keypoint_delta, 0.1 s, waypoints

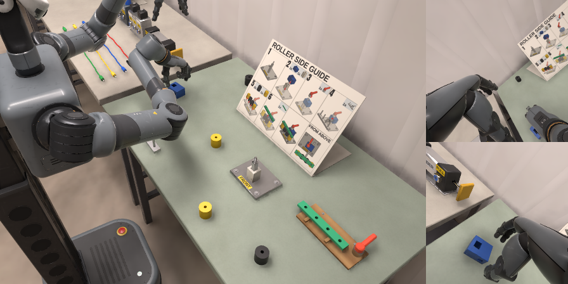R -149 807 1189, 0 100 0, 77 0 64, 63, tips 16 7 123, 27 86 125, 6 87 124, -13 40 66. L -156 556 1233, 0 100 0, -88 0 -48, 96, tips 17 13 122, 29 -106 123, 6 -107 125, -18 -107 121. Base. Camera 892, 0 70 72, 100 0 0

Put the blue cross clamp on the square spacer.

R498498498501500500501500500t500501500i500499500m500500500r500500500 L498498497500501500500500500 B512500521
